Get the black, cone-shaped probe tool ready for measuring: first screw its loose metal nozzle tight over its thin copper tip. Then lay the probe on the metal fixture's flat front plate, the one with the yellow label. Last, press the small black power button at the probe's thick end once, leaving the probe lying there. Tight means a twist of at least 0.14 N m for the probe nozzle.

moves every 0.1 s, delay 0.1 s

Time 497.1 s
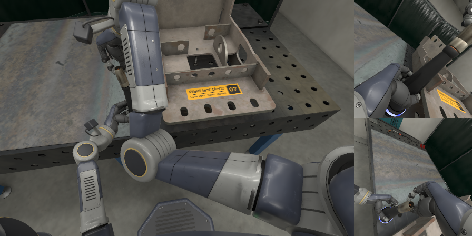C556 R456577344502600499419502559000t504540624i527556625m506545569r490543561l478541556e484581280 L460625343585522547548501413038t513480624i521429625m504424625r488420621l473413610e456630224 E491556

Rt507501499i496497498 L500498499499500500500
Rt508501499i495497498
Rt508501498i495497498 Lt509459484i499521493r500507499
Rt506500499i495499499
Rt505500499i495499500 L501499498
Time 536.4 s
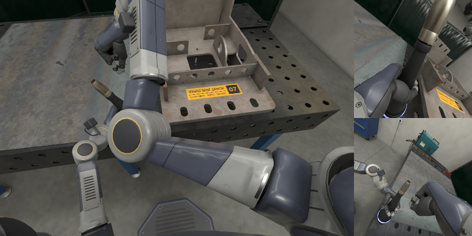C556 R456578344502600500400502502000t511545624i517551626m506545566r490542558l479541553e481567284 L459625344585522547548499412000t516460621i521446623m505445619r488430620l473413610e455631225 E491556

R501500499500504500500
R501500499500504500500
R501500499500504500500
R501499499500504500500
R501499499500504500500
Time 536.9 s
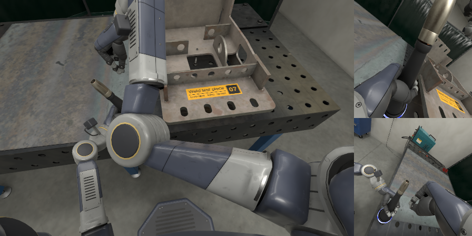C556 R456578344503600500400503509000t511545624i517551626m506545566r490542558l479541553e481568283 L459625344585522547548499412000t516460621i521446623m505445619r488430620l473413610e455631225 E491556

R500499499500503500500
R500500499500503500500
R501500499500504500500
R501499499501504500500
R501499500501504500500
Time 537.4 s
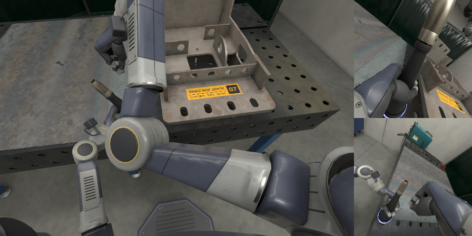C556 R456578344503600499401503516000t511545624i517551626m506545566r490542558l479541553e480569281 L459625344585522547548499412000t516460621i521446623m505445619r488430620l473413610e455631225 E491556

R501500499500504500500
R501500499500504500500
R501499499500503500500
R500499499500503500500
R500500499500504500500
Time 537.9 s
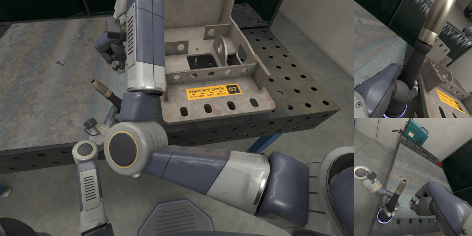C556 R456578344502600499403503523000t511545624i517551626m506545566r490542558l479541553e480569280 L459625344585522547548499412000t516460621i521446623m505445619r488430620l473413610e455631225 E491556

R501500499500504500500
R501499499500504500500
R501499499501504500500
hold
R501500499500501500500
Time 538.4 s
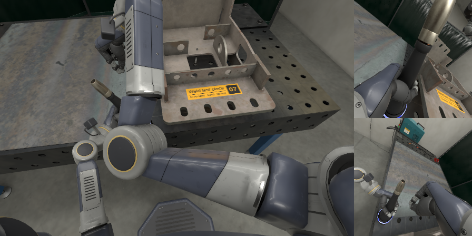C556 R456578344502600500405502531000t511545624i517551626m506545566r490542558l479541553e480570278 L459625344585522547548499412000t516460621i521446623m505445619r488430620l473413610e455631225 E491556

hold
hold
Rt506521490i504477488m500499500r500500501
Rt505503498i501495497m500499503r500500502l501499502
Rt504481501i498517500m500499507r500498506l500499504
Rt503474501i498524500m500500507
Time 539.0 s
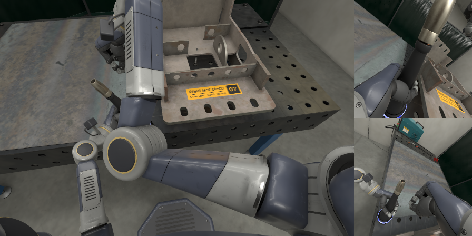C556 R456578344503600500405503532000t513543624i517552625m506544568r490542560l479540555e480571278 L459625344585522547548499412000t516460621i521446623m505445619r488430620l473413610e455631225 E491556

Rt502477501m500500505r500499504l500500503
Rt500488500r500500502l500500502
hold
Rr500500501l500499501
hold
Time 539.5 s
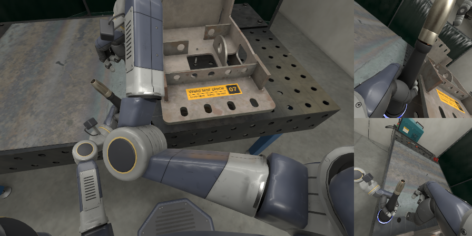C556 R456578344503600500405503532025t515519625i515575625m506543574r490540565l479540559e480571278 L459625344585522547548499412000t516460621i521446623m505445619r488430620l473413610e455631225 E491556

hold
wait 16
R500499500500503500500
R500500500500506500500
R501500499500507500500
R501499498500506500500
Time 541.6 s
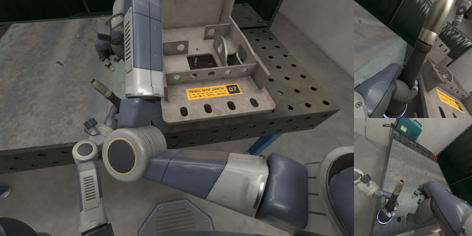C556 R456578344503600499407503536026t515518625i515575625m506543574r490540566l479539559e479571278 L459625344585522547548499412000t516460621i521446623m505445619r488430620l473413610e455631225 E491556

R501499499501506500500
R501500499501507500500
R501500499500507500500
R500499499500506500500
R500499499500506500500
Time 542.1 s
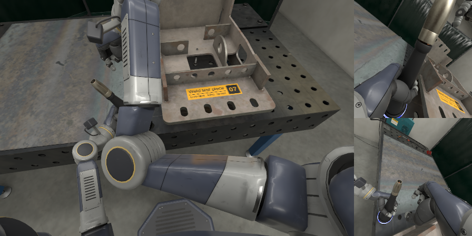C556 R456578344502600500412502547026t515518625i515575625m506543574r490540566l479539559e479573275 L459625344585522547548499412000t516460621i521446623m505445619r488430620l473413610e455631225 E491556

R501500499500507500500
R501499499500507500500
R501499499501506500500
hold
R501500499500501500500
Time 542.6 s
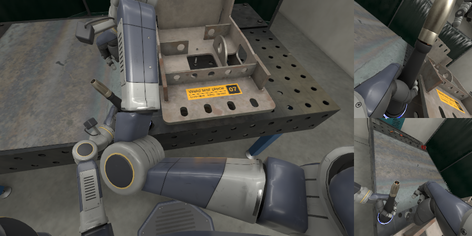C556 R456578344502600500419502558026t515518625i515575625m506543574r490540566l479539559e479574273 L459625344585522547548499412000t516460621i521446623m505445619r488430620l473413610e455631225 E491556

hold
hold
Rt500505500i499496500
Rt500506500i499495500
Ri500495500
Rt500505500i500494500
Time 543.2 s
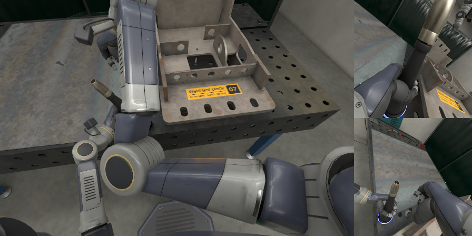C556 R456578344502600500419502559020t515523625i515572625m506543574r490540566l479539559e479574273 L459625344585522547548499412000t516460621i521446623m505445619r488430620l473413610e455631225 E491556

Rt500504500i500494500
Rt500504500i500495500
Rt500505500i500494500
Rt500505500i500494500
Rt500505500i501494500
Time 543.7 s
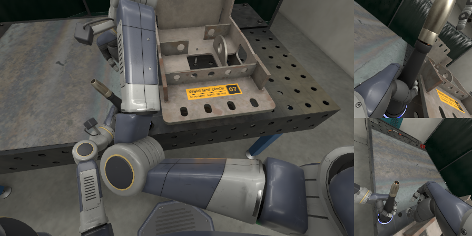C556 R456578344502600500419502559009t515529625i515564626m506543574r490540566l479539559e479574273 L459625344585522547548499412000t516460621i521446623m505445619r488430620l473413610e455631225 E491556

Rt500505500i501494500
Rt500505500i501494500
Rt500505500i501494500
Rt500505500i501494500
Rt500505500i500495500
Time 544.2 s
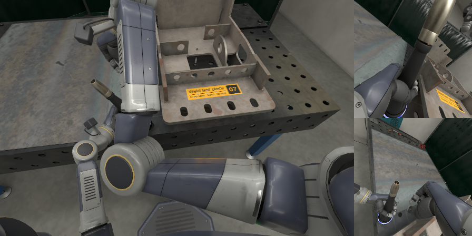C556 R456578344502600500419502559000t515537625i517555626m506543574r490540566l479539559e479574273 L459625344585522547548499412000t516460621i521446623m505445619r488430620l473413610e455631225 E491556

Rt500505500
Rt500506498i501493498
Rt502519492i504480492m500500497r500500498l500500499
Rt504532483i507466481r500500497l501500497
Rt506541474i509459471m500500497
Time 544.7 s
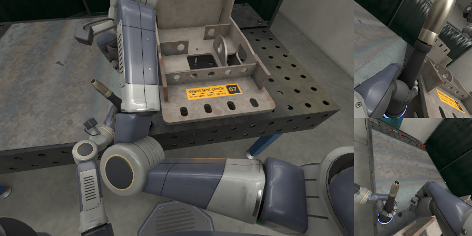C556 R456578344502600500419502559000t514541624i517550625m506543572r490540564l479539558e479574273 L459625344585522547548499412000t516460621i521446623m505445619r488430620l473413610e455631225 E491556

Rt504528487i505473486m500500497r500500497l501501497
Rt507532483i507469481m500500497r500500497l500500498
Rt508530484i506470482m500500497l500500498
Rt506514496i502487495m500500497r500501498l500501498
Rt508529486i505473484
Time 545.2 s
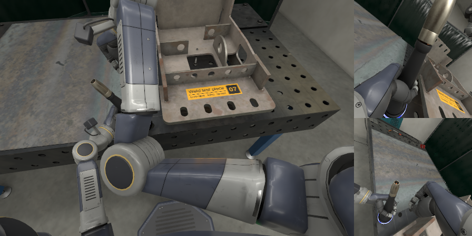C556 R456578344502600500419502559000t512543624i518549625m506544567r491541560l479540554e479574273 L459625344585522547548499412000t516460621i521446623m505445619r488430620l473413610e455631225 E491556

Rt505511497i501490496r499501499l500501499
Rt503500501i498502501m500500502r499500501l500500502
Rt507519492i503482491m500500503r500500502l500499502
Rt509538479i508464477m500501500r500501500l500500501
Rt509542474i509459472m500500497r500501498l500501498
Rt511540475
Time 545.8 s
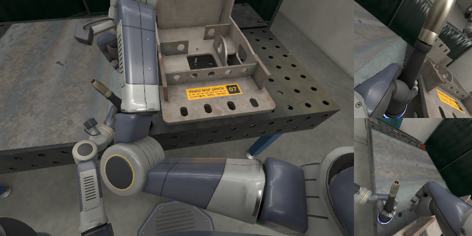C556 R456578344502600500419502559000t510544623i517549625m506544569r490541561l479540555e479574273 L459625344585522547548499412000t516460621i521446623m505445619r488430620l473413610e455631225 E491556

Rt511529481i505478482m500500497r500501497l500501498
Rt507494505i497514508m500499499r500500499l501500500
Rt507496504i497515509m500497501r500500501l501499501
Rt507487506i496522511m500497502r500499503l501499502
Rt507489505i497517507m500498504r500499504l500499504
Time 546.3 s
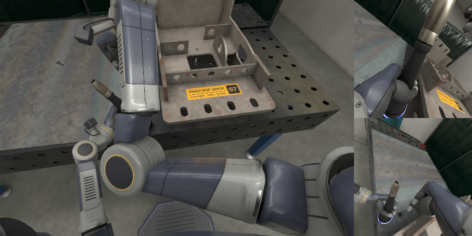C556 R456578344502600500419502559000t508554620i520533618m506546567r490542559l479541553e479574273 L459625344585522547548499412000t516460621i521446623m505445619r488430620l473413610e455631225 E491556

Rm500498504r500499505l500499504
Rm500499505r500499504l500499504
hold
Rr500500502
hold
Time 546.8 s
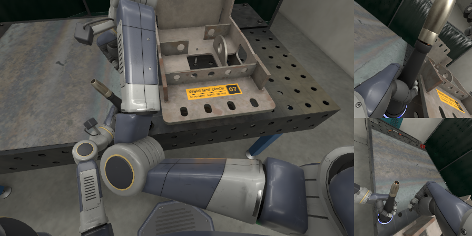C556 R456578344502600500419502559000t507548622i518542622m506543573r490540566l479539559e479574273 L459625344585522547548499412000t516460621i521446623m505445619r488430620l473413610e455631225 E491556

Rm500500501r500500501
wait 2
R501499499500501500500
R501499499500502500500
R500499499500503500500
R500500499500504500500
R501500499500504500500
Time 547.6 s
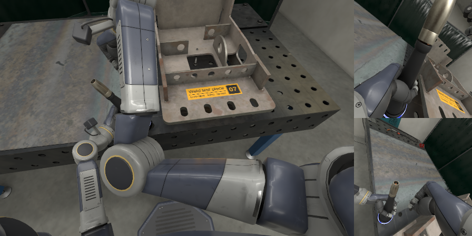C556 R456577344502600499421502561000t507548622i518542622m506543574r490540566l479539559e478574273 L459625344585522547548499412000t516460621i521446623m505445619r488430620l473413610e455631225 E491556

R501499499500504500500
R501499499501504500500
R501500499501504500500
R501500499500504500500
R501499500500504500500
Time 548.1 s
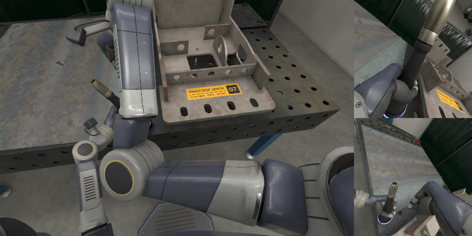C556 R456578344502600500426502567000t507548622i518542622m506543574r490540566l479539559e478575271 L459625344585522547548499412000t516460621i521446623m505445619r488430620l473413610e455631225 E491556

R501499500500503500500
R500500499500503500500
R500500499500504500500
R501499499500504500500
R501499499500504500500
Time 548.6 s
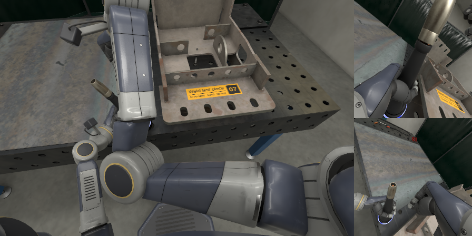C556 R456578344502600499431502572000t507548622i518542622m506543574r490540566l479539559e478576270 L459625344585522547548499412000t516460621i521446623m505445619r488430620l473413610e455631225 E491556

R501500499500504500500
R501500499500504500500
R501499499501503500500
R501499499501503500500
R501500499500504500500
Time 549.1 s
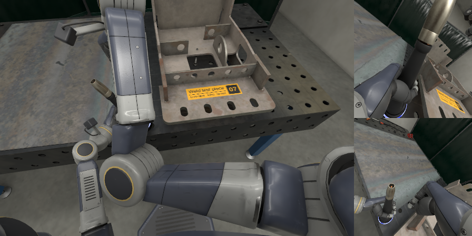C556 R456577344502600500436502577000t507548622i518542622m506543574r490540566l479539559e478577269 L459625344585522547548499412000t516460621i521446623m505445619r488430620l473413610e455631225 E491556

R501500499500504500500
R501500499500504500500
R501499499500504500500
R500499499500503500500
R500499499500503500500
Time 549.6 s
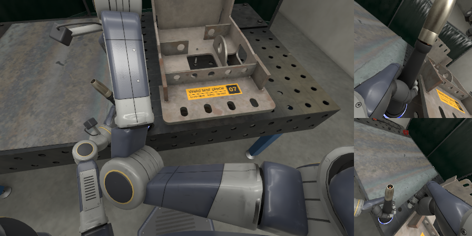C556 R456578344502600499442502581000t507548622i518542622m506543574r490540566l479539559e478577269 L459625344585522547548499412000t516460621i521446623m505445619r488430620l473413610e455631225 E491556

R501500499500504500500
R501500499500504500500
R501499499500503500500
hold
hold
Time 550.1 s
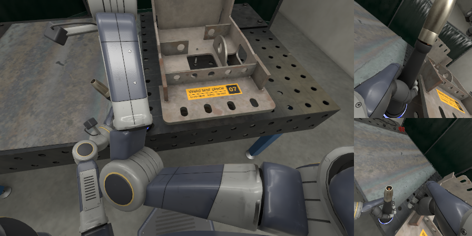C556 R456578344502600499447502585000t507548622i518542622m506543574r490540566l479539559e478578268 L459625344585522547548499412000t516460621i521446623m505445619r488430620l473413610e455631225 E491556

R501500500
hold
Rt508493503i498511504
Rt507484503i497520505
Rt507475502i497530504
Rt507475502i497531503
